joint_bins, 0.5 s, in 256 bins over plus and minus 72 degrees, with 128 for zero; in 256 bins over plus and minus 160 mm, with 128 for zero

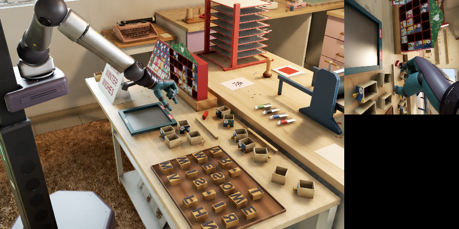R joints 93 55 45 104 -119 -8 11, 429 -407 125, 25 -49 -84, 90 44 1, 30, tips 15 16 124, 15 78 126, 6 43 74, -10 40 66, -21 39 60. Torso joints 747. Base. Camera -401 -1379 788, 57 67 -49, 75 -66 -3

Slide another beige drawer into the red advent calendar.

117 119 115 128 144 134 155 82 128 128 128 128 128 128 128 128 128 128 128 128 128 128 128 128 128 128 128
